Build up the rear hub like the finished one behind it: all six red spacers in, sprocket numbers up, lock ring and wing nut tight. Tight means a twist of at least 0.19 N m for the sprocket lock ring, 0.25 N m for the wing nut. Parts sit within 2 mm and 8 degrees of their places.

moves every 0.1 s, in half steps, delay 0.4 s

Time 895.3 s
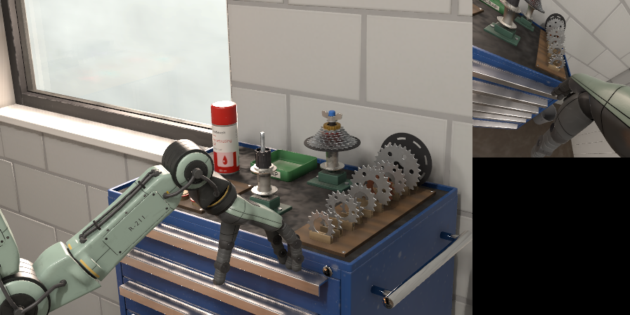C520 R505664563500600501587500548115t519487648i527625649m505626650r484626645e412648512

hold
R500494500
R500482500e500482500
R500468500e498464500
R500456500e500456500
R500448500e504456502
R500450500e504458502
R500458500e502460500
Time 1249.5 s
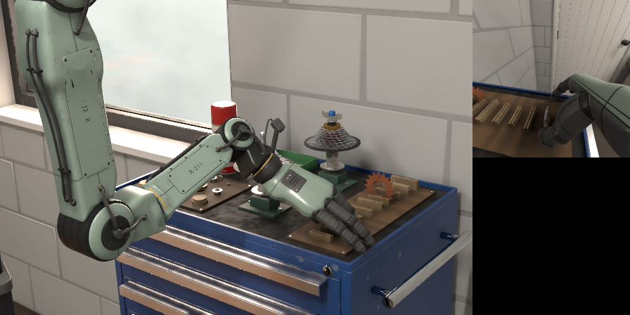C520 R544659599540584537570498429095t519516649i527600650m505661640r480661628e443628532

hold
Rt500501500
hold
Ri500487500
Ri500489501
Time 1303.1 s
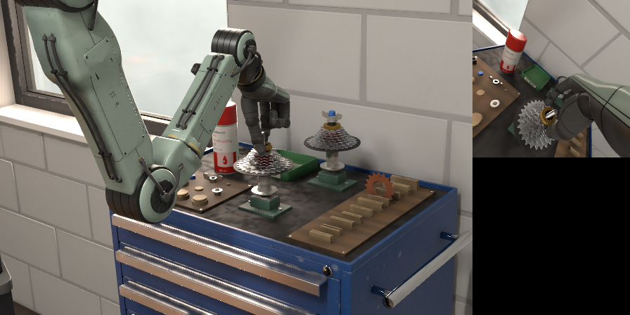C520 R511630641500600501552499586019t500530649i538582650m508554583r486551575e459622555

Rt508505500i495494499
hold
hold
Ri496494498
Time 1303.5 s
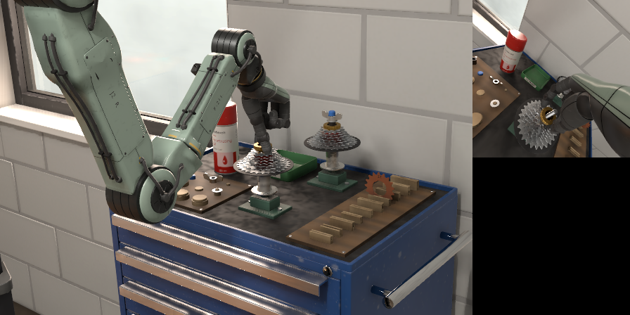C520 R511630641500600501552499586007t498538649i541574649m508554583r486551575e459622555

Rt507506500
Rt507505500i496495498
hold
Rt507506500i496494498
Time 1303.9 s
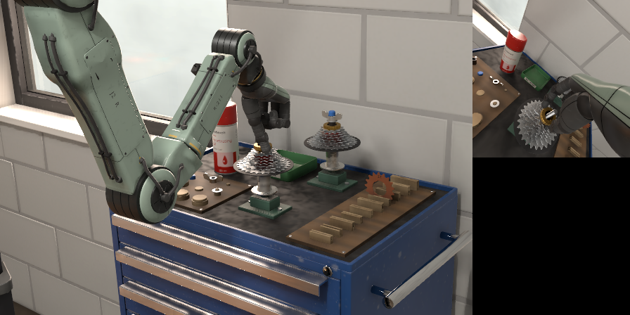C520 R511630641500600502552499586008t500537649i539574650m508554583r486551575e459622555

Rt507506500
Rt504507499
Rt500502500i500498499
Rt497498500i503503500
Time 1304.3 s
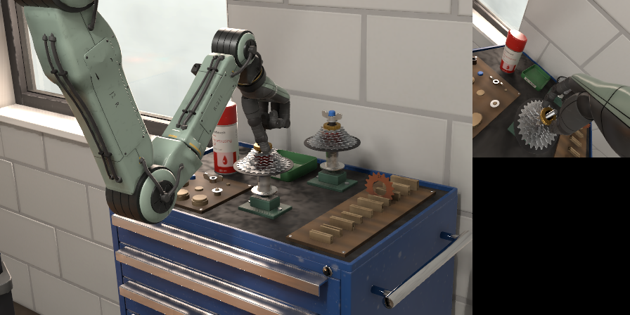C520 R511630641500600501552499586009t501536649i538575650m508554583r486551575e459622555

Rt498496500i503504500
Rt503494500i497507500
Rt512492500i489508500
Rt517492500i483507500
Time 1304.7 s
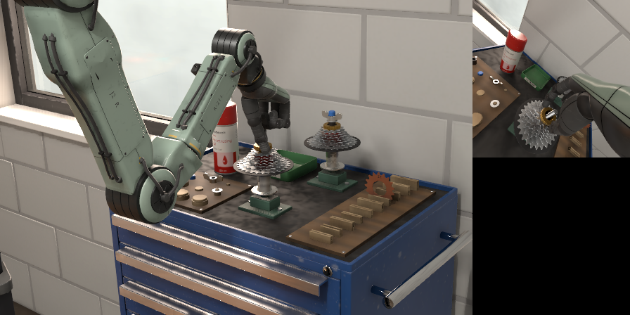C520 R511630641500600501552499586011t500535649i539577650m508554583r486551575e459622555

Rt501500500i499500500
Rt499501500i500500501m500499502r500500501
Rt507498500i495502500m500499505r500498504
Rm500499505r500498504
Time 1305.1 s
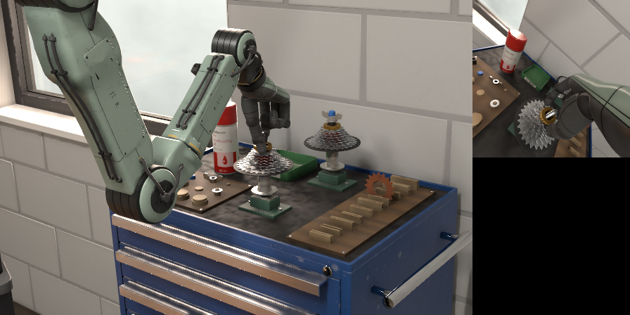C520 R511630641500600501552499586024t511527649i528586650m508554583r486551575e459622555

Rt508508499i492503499m500499504r500498503
Rt502507500i496498500
Rt501506500i498497500
Rt501499500i500495500
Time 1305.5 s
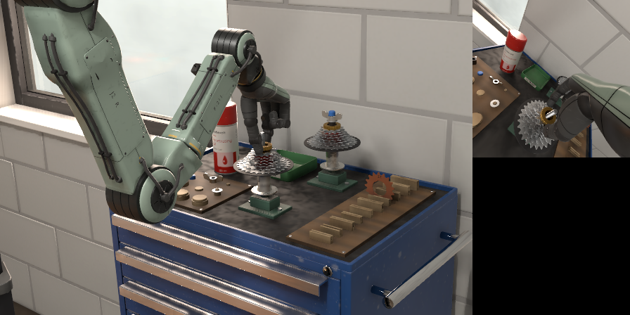C520 R511630641500600501552499586026t517525649i523588650m508553588r486549578e459622555

Ri501495500
Ri500495500
Rt501506499i500498500m500500499
Rt501511498i500495499m500500496r500500497
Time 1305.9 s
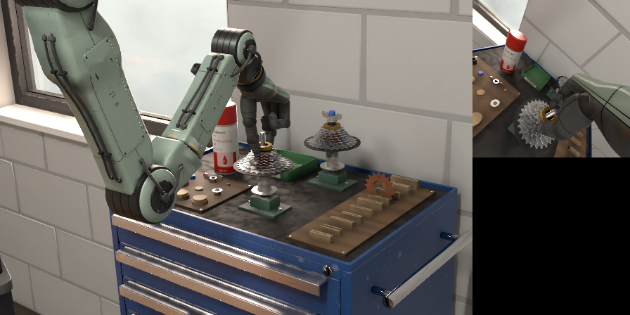C520 R511630640500600501552499586021t519530649i520586650m508552590r486548579e459622555

Rt501512498r500500496
Ri501493498m500500496
Rm500500496r500500497
Rm500500496r500500497
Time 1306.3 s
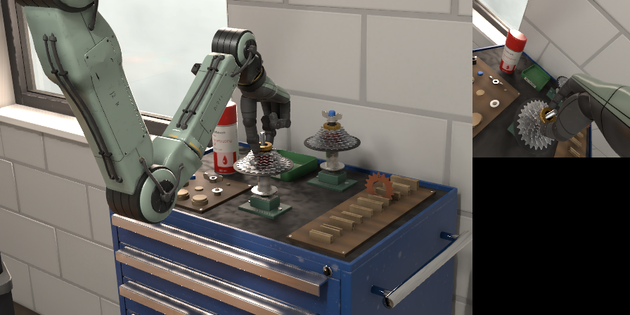C520 R511630640500600501552499586020t519529649i520584650m508552588r486548579e459622555

Rm500500496r500501497
Rm500500496r500501497
hold
Rm500500497r500501497
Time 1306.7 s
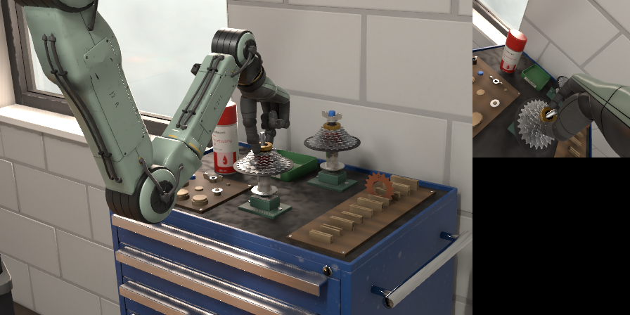C520 R511630640500600501552499586019t519530649i520584650m508552583r486548575e459622555

hold
Rm500501498r500501497
hold
hold
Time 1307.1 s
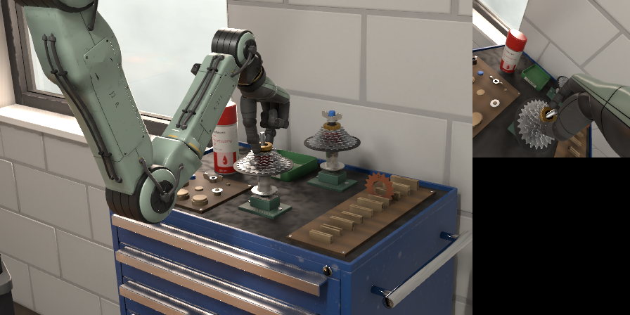C520 R511630640500600501552499586019t519530649i520584650m508552579r486549571e459622555

hold
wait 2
Rt501507499m500500501r500500501
Rt500498500i500502500m500500502r500499502
Rt499495500i500505500m500500503r500499503
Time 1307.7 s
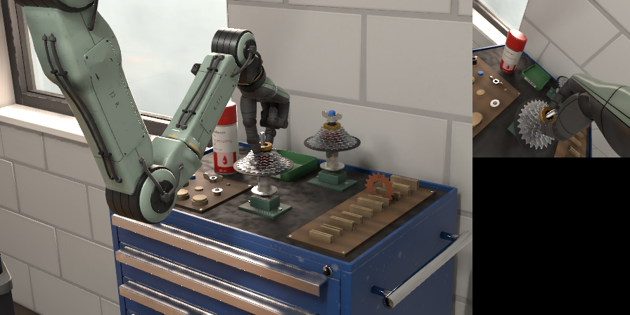C520 R511630640500600501552499586020t519530649i520584650m508553577r486551568e459622555

Rt493497500i506504500m500500503r500499503
Rt485502500i514499500m500500503
Rt480508500i519492500m500500503r500500502
Rt483511499i516490500r500500502
Rt493511499i507490500
Rt503510500i499491499m500500501r500500501
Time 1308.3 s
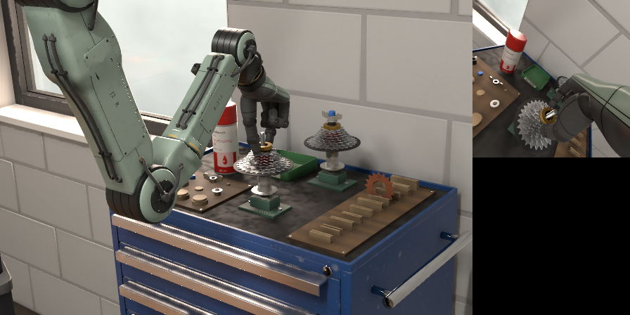C520 R511630641500600501552499586025t511526649i527587650m508553580r486549571e459622555

Rt508510500i494490498r500500501
Rt509506501m500500501
Ri495495499m500500501r500500501
Rt509503500i494496498
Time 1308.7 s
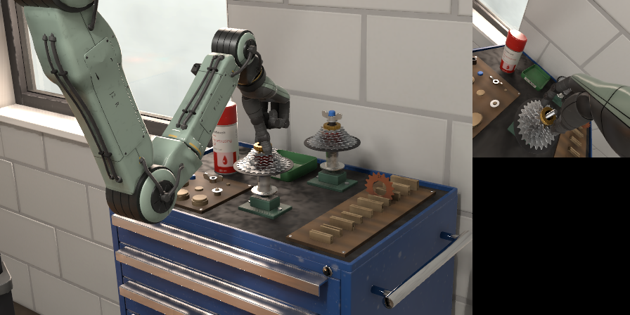C520 R511630641500600501552499586008t496538648i542576650m508553582r486549573e459622555

Rt511503500i493497498m500500501
Rt512502499i493498498
Rt513502499i492498499
Rt513504499i491497499
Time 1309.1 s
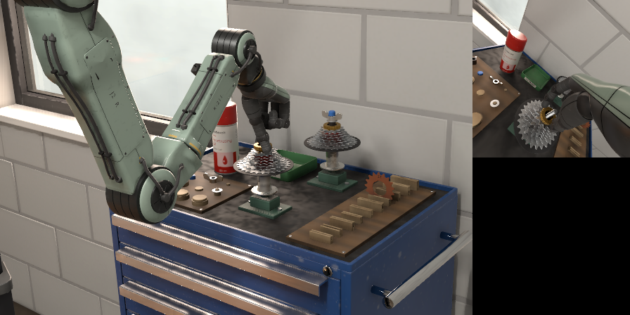C520 R511630640500600501552499586006t499539649i539575650m508553584r486549574e459622555

Rt513505498i491496498
Rt512507498i493495498r500500501
Rt506498500i495503500
Rt503496500i498505500
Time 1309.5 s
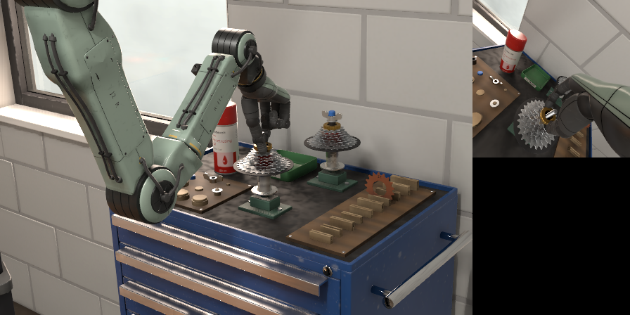C520 R511630641500600501552499586014t508533649i530579650m508553584r486549574e459622555

Rt501494500i499507500
Rt497496500i504504500
Rt488500500i511500500
Rt482506500i518494500
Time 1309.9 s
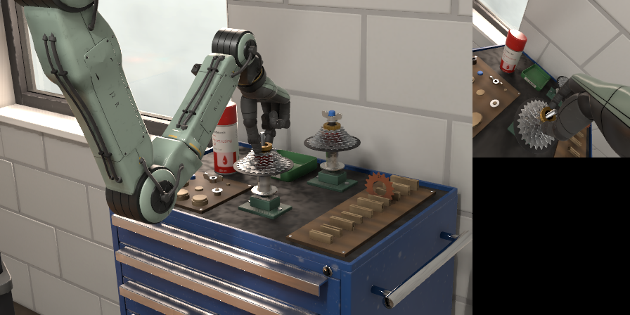C520 R511630640500600501552499586019t518530649i520583650m508553584r486549575e459622555

Rt481510499i518490500
Rt489510499i511490500
Rt498510500i501491500
Rt506510501i495491499
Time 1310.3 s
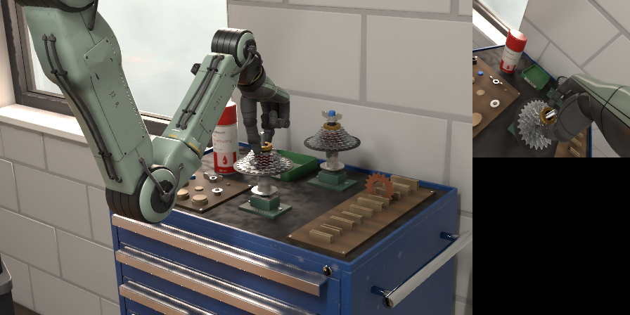C520 R511630641500600501552499586024t510527649i529587650m508553584r486549575e459622555

Rt508510500i494491498
Rt508506501i495495499
Rt509504500
Rt510503500i494496498
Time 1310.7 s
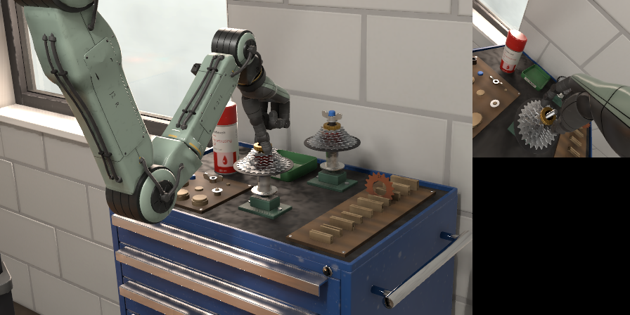C520 R511630641500600501552499586007t497538649i541575650m508553584r486549575e459622555

Rt512503500i492497498
Rt514503499i491497498
Rt514504499i490497498
Rt515506498i491495498
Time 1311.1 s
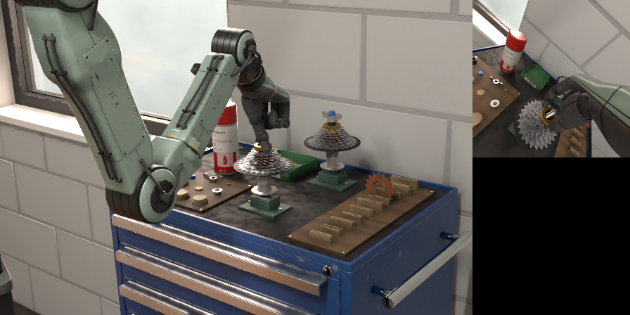C520 R511630640500600501552499586007t500538649i538575650m508553584r486549575e459622555

Rt513508498i492494498
Rt511509498
Rt504499500i497502500
Rt502496500i499505500
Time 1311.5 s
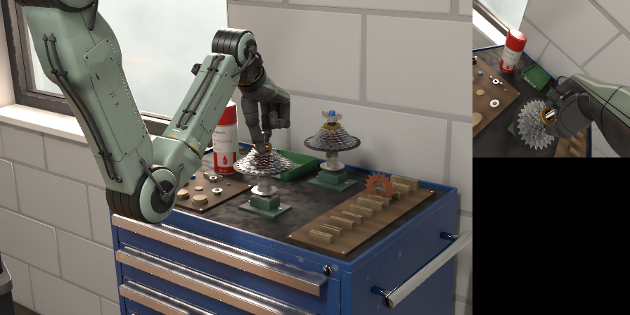C520 R511630641500600501552499586018t510531649i528582650m508553584r486549575e459622555

Rt500496500i501505500
Rt493499500i508502500
Rt484504500i515497500
Rt480509500i519491500
